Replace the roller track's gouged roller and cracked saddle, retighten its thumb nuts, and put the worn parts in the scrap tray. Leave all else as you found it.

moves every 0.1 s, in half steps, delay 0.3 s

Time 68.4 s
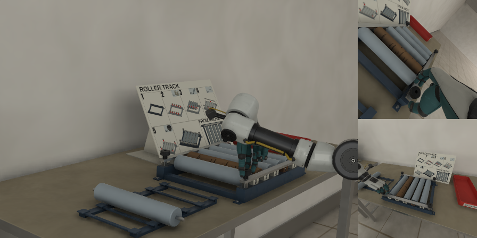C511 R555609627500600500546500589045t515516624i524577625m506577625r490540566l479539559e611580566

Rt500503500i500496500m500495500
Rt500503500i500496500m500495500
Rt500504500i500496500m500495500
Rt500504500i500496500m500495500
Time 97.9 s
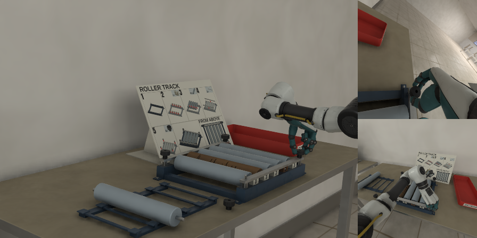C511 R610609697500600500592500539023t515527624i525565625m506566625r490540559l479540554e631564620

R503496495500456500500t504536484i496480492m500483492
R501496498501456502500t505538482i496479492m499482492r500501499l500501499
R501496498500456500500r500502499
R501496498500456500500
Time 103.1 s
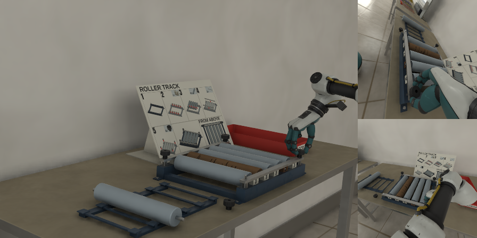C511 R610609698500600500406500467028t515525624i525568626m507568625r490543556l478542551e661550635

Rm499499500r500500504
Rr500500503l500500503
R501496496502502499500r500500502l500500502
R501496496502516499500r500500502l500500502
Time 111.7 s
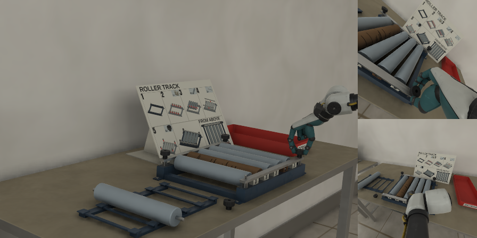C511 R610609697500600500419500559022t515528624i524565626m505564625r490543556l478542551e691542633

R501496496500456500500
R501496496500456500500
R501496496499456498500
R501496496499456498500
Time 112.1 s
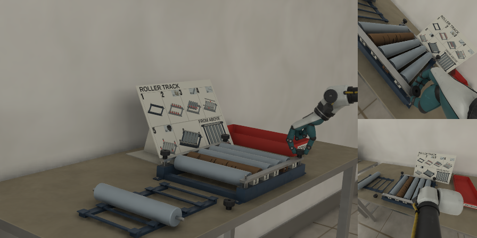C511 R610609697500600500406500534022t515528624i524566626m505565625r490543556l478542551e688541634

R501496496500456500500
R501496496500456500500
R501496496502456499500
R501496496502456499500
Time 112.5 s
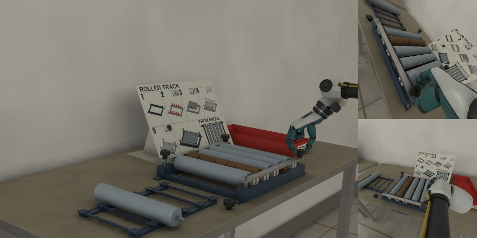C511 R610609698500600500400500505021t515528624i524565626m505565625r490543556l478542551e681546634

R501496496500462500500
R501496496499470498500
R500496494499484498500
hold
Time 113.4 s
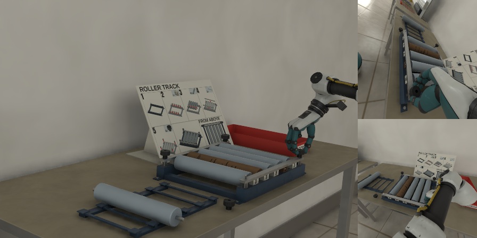C511 R610609698500600500406500467021t515528624i524565626m505565625r490543556l478542551e661550635

Rt500496500i500505500m500505500
Rt501488500i500513500m501513500r500498503l500498502
Rt501487500i499511500m501511500r500497504l500499503
Rt500493500i499506499m501507500r500498506l501498506
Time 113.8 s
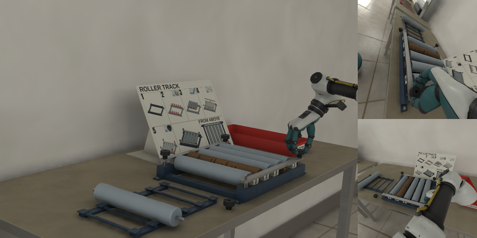C511 R610609697500600500406500467026t515525624i525567626m505566625r490543556l478542551e661550635

Rt500499500m501501500r500500504l500500504
Rt500502500r500500503l500500502
Rr500500502l500500502
R503496495502512499500r500500502
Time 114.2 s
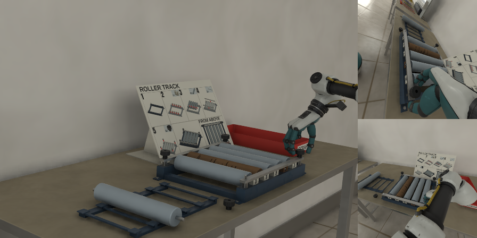C511 R610609698500600500406500467049t515514624i524578625m506578625r490540560l478540554e661550635

R503496495502528499500r500500502
R503494497502550499500r500500502l500500501
R503494497501562502500
R501494496501568502500
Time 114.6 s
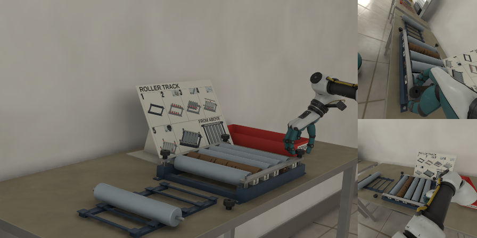C511 R610609698500600500405500469047t515516624i524578625m506578625r490540564l478540558e662550635

R500496494501568502500l501499501
R498496494500566500500
R499498496500566500500
R497496497501564502500
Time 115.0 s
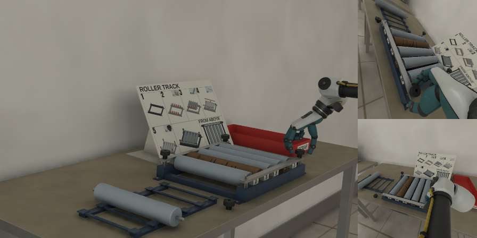C511 R610609698501600500400501506047t515516624i524578625m506578625r490540566l478540559e680547634

R497496497501564502500
R497496497501566502500
R499498496501570502500
R499498496500576500500
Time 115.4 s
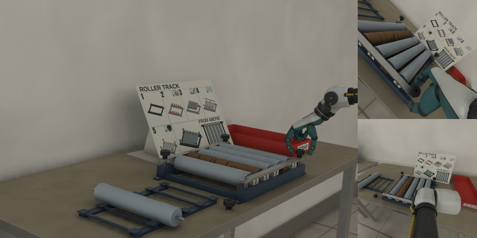C511 R610609697501600500412501547047t515516624i524578625m506578625r490540566l479539560e689541634

R499496498500582500500
R499496498500586500500
R499496498502588499500
R499498496500588500500
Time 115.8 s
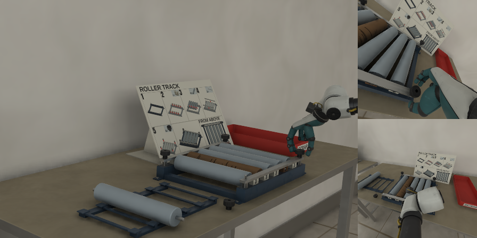C511 R610609697500600500441500581047t515516624i524578625m506578625r490540566l479539560e690548630

R499498496499588498500
R499498496499588498500
R497498497499588498500
R497498497499588498500
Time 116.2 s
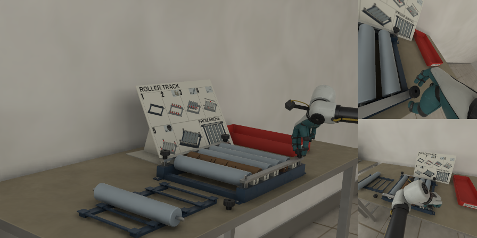C511 R610609697499600500494500600047t515516624i524578625m506578625r490540566l479539560e678565623

R499498496499588498500
R499498496499588498500
R499498496499588498500
R499496496499580498500
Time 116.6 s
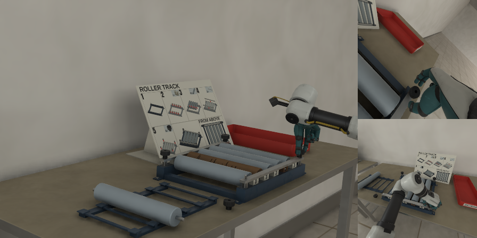C511 R610609697499600500549500587047t515516624i524578625m506578625r490540566l479539560e656573619

R501496496500562500500
R503496495500540500500
R503496497500520500500
hold
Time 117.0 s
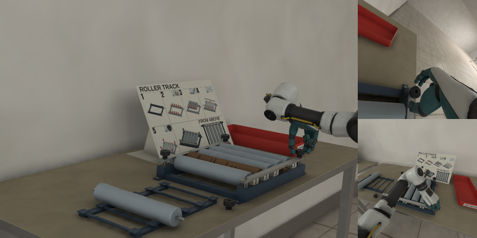C511 R610609697500600500588500547047t515516624i524578625m506578625r490540566l479539560e635567619

hold
hold
Rt500505500i500496500m500496500
hold
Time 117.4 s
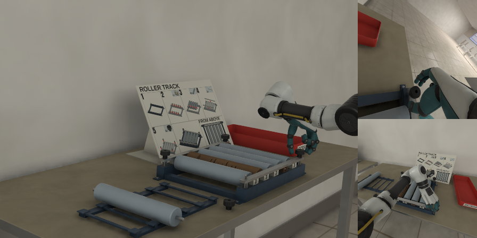C511 R610609697500600500595500530047t515516624i524578625m506578625r490540566l479539560e629562620

Rm500495500
Rt500503500i500496500m500496500
Rt500503500m500496500
Rt500503500i500497500m500496500
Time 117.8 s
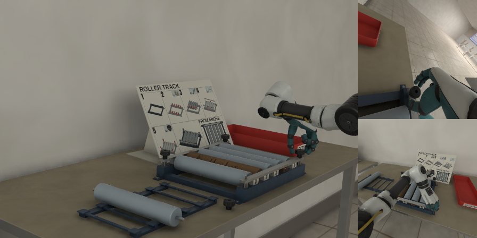C511 R610609697500600500595500530039t515520624i524574625m506574625r490540566l479539560e629562620

Rt500503500i500497500m500496500
Rt500504500i500497500m500496500
Ri500497500m500496500
Rt499504500i500497500m500498500
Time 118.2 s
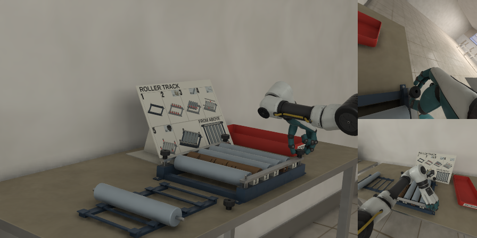C511 R610609697500600500595500530032t515523624i524571625m506569625r490540566l479539560e629562620

Rt499499500i500497501m500501500
Ri500497501
Rt500508498i499498499m500495498
Rt502524493i499491497m499488496r500500497l500500498
Rt503526492i498490496m499487495
Rt503527491i498488496m499487495r500500497l501500497
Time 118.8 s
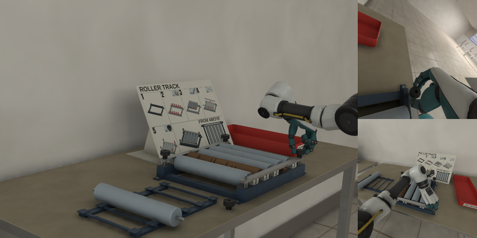C511 R610609697500600500595500530028t515524624i524567626m506568625r490540566l479539560e629562620

R503494495500496500500t503529490i498487496m500486495r500500497l501501497
R503494495500488500500t503530489i498486495m500485494
R503494495500478500500r500500497l500500498
R501496498500468500500t502531487i498485495r500500497l500500498
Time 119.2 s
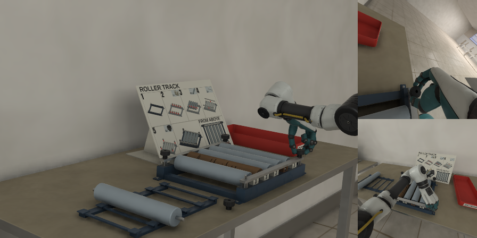C511 R610609697500600500595500530023t515527624i523566625m505565625r490540563l479539557e629562620

R501496498500460500500t502532487m500485493l500500498
R501494498500456500500t502534486i498483495m500483493r500501497l500501498
R503494497500456500500t502536484i498482494m500482492l500501498
R501496498500456500500t502538482i498481493m499481491
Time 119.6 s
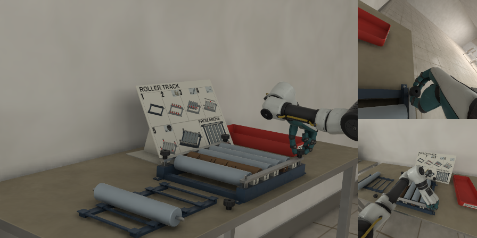C511 R610609697500600500589500545022t516528624i523566625m506565625r490540559l479540554e633566619

R501496498500456500500t502539482r500501499l500501499
R501496498500456500500
R501496498501456502500t503538482r500501499l500501499
R503496497501456502500
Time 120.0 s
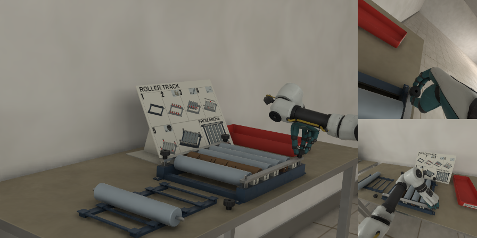C511 R610609697501600500573500569022t516528624i525566625m505565625r490541557l479541552e642571618

R501496498500456500500
R501496498500456500500
R501496498500456500500
R501496498501458502500
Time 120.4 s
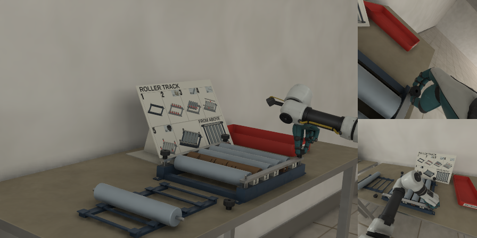C511 R610609697500600500550500587021t515528624i525565625m504565625r490542556l478542551e653573618

R501496498500458500500
R501496498500456500500
R501496498500456500500
R502496499501456502500
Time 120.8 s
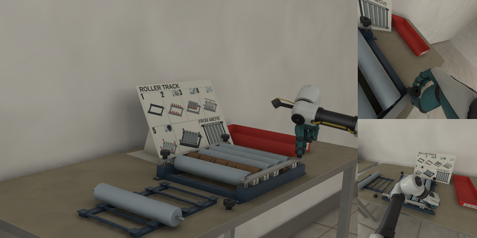C511 R610609697500600500524500597021t515529624i525566625m504565625r490542556l478542551e664572620

R502496499501456502500
R501496498500456500500
R501496498500456500500
R500494500498458501500
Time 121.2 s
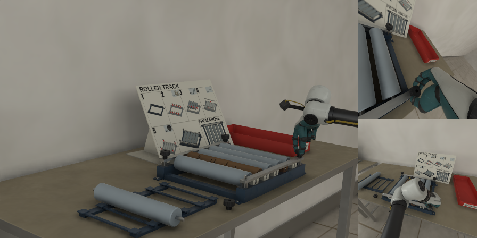C511 R610609697500600500495500600021t515529624i525566625m504565625r490542556l478542551e675567622

R500494500498458501500
R500494500500458500500
R501494498501456502500
R499494498501456502500
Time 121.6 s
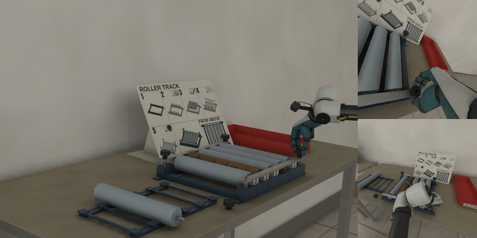C511 R610609697501600500466500594021t515529624i525566625m504565625r490542556l478542551e684559626

R499494498500456500500t502537483i496480493m501480491r499501500
R499494498500456500500
R499496498500456500500
R499496498500458500500
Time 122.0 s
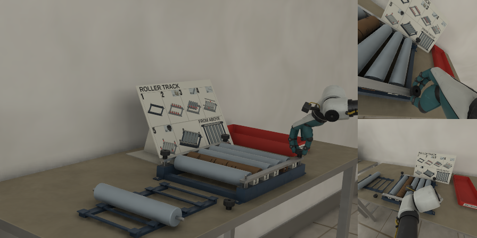C511 R610609697500600500441500581021t515529624i525566625m504565625r490542556l478542551e690548630

R501496498500458500500
R501496498500456500500
R501496498500456500500
R501496498500456500500
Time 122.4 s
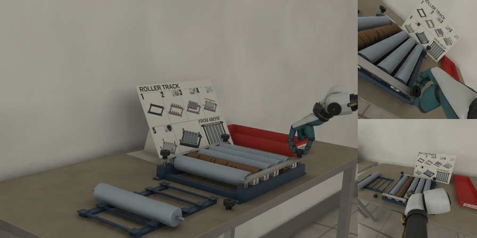C511 R610609697500600500421500561021t514529624i524566625m504565625r490543556l478542551e691542632

R499496498500456500500
R499496498499456498500
R499496498499456498500
R499496498500456500500
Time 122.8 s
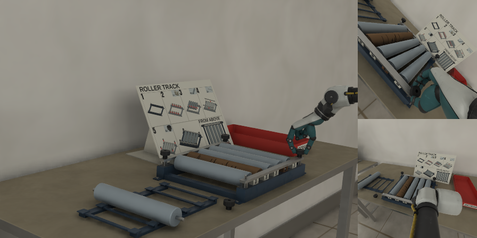C511 R610609697500600500407500536021t514529624i524566625m504565625r490543556l478542551e689541634

R499496498500456500500
R499496498500456500500
R499496498499456498500
R499496496499456498500
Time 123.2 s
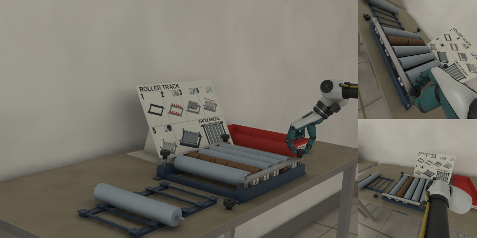C511 R610609697500600500400500508021t514529624i524566625m504565625r490543556l478542551e682546634

R499496496499460498500
R499496496500466500500
R501496496502478499500
R501496496501488498500
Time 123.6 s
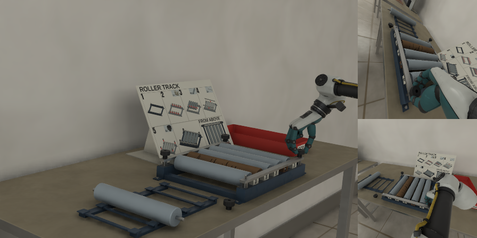C511 R610609697500600500402500480021t514529624i524566625m504565625r490543556l478542551e670550635

hold
Rm501479490
hold
Rt501529489i497485495m500484493
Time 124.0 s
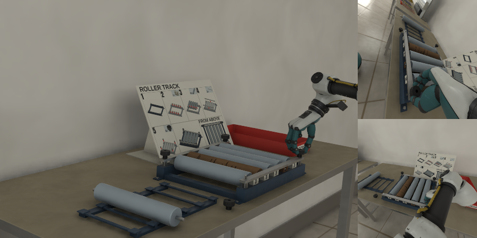C511 R610609698500600500406500467021t514529624i524566625m504565625r490543556l478542551e662550635

Rt500511497i498495499m499494498
Rt500499500i500501500m499501500
R501496496t500497500i500503500m499503500
Rt500496500i500505500m499505500
Rt501487500i500514500m500513500r500499502l500498504
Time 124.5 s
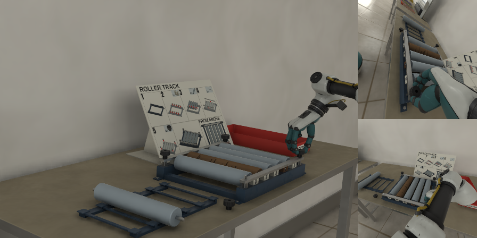C511 R610609697500600500406500466022t514528624i524566625m505565625r490543556l478542551e661550635

Rt501489500i499511500m501510500r500498506l500499503
Rt501493500i499505500m502506500r500499504l501498506
Rt500499500l501500503
Rr500500502l500500503
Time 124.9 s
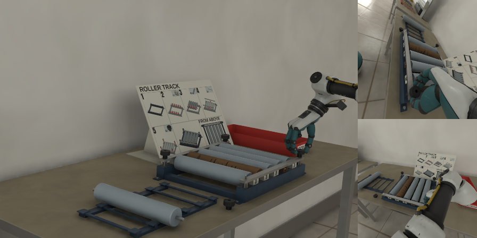C511 R610609698500600500406500467035t514522624i525573625m504572625r490543557l478541551e661550635

R501496496500504500500t500501500l500500502
R501496496500516500500r500500502
R503494495500534500500r500500502
R503494497502552499500r500500502l501500501
